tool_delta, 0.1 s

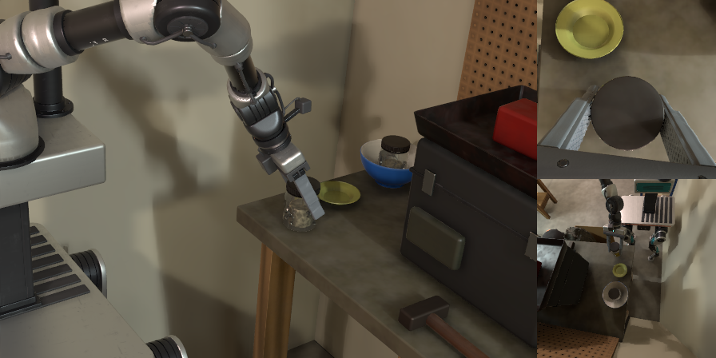R 141 882 1558, 45 87 21, 43 0 -90, 69. Camera 931, 3 47 88, 100 -7 0

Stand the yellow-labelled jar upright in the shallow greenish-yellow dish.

R519498472500500500490
